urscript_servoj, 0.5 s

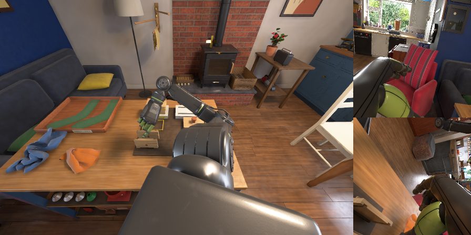R joints -21 55 42 106 107 -99 -112, 317 -423 186, 49 14 -86, -27 96 0, 58, tips 15 -3 125, 16 96 125, 6 43 74, -9 40 67, -21 39 60. L joints 18 28 -6 142 6 -80 76, 489 221 338, 71 -42 -56, -67 -64 -37, 96, tips 15 12 123, 21 -106 124, 4 -106 125, -13 -107 122, -28 -104 102. Torso joints 468. Base. Head -71 43. Camera 47 -80 642, 23 -69 -68, -95 -32 0
servoj([-0.3614, 0.9567, 0.7252, 1.8495, 1.8696, -1.7230, -1.9538]) # right
rq_move(102) # right
set_thumb([0.015, -0.003, 0.125]) # right
set_index([0.016, 0.096, 0.125]) # right
set_middle([0.006, 0.043, 0.074]) # right
set_ring([-0.009, 0.040, 0.067]) # right
set_little([-0.021, 0.039, 0.060]) # right
servoj([0.3068, 0.4873, -0.0997, 2.4717, 0.1102, -1.3931, 1.3235]) # left
rq_move(0) # left
set_thumb([0.015, 0.012, 0.123]) # left
set_index([0.021, -0.106, 0.124]) # left
set_middle([0.004, -0.106, 0.125]) # left
set_ring([-0.013, -0.107, 0.122]) # left
set_little([-0.028, -0.104, 0.102]) # left
set_torso([0.468])
set_base([0.000, 0.000, 0.0000])
set_head([-1.2450, 0.7532])

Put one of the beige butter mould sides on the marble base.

servoj([-0.3720, 0.9021, 0.6616, 1.8113, 1.8033, -1.6861, -2.0455]) # right
rq_move(189) # right
set_thumb([0.015, 0.019, 0.124]) # right
set_index([0.016, 0.072, 0.125]) # right
set_little([-0.021, 0.038, 0.060]) # right
set_base([0.000, 0.000, 0.0001])
